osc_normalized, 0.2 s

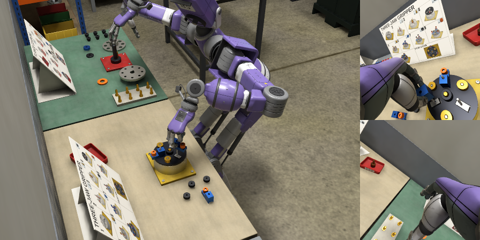R 422 -156 332, 0 0 -100, 100 0 0, 96, tips 15 -12 123, 21 106 124, 4 106 125, -13 107 122. L 427 393 155, 1 0 -100, -88 -47 -1, 17, tips 16 -31 124, 23 -63 125, 7 -63 125, -10 -42 56. Base. Camera 888 1447 1211, -32 -70 -64, -90 43 -2

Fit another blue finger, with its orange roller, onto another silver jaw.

[0.000, 0.000, 0.000, 0.000, 0.000, 0.000, -1.00, 0.000, 0.000, 0.000, 0.000, 0.000, 0.000, 0.000, 0.000, 0.000, 0.000, 0.000, 0.000, -0.004, 0.001, -0.003, 0.000, 0.000, 0.000, 0.94, 0.000, 0.000, 0.000, 0.000, 0.000, 0.000, 0.000, 0.000, 0.000, 0.000, 0.000, 0.000, 0.000, 0.000, 0.000]
